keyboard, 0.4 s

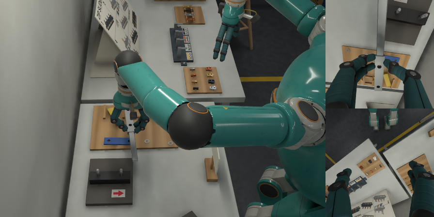R 232 730 1063, 0 100 0, -47 0 -88, 126, tips 0 -75 146, 12 74 147, -12 74 147. L -69 858 809, 0 100 1, -99 0 -16, 16, tips 0 17 144, 12 -17 146, -12 -16 146. Camera 971, 2 69 72, 100 -3 0

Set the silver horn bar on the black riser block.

L> a1 r1 s18 q13 x15
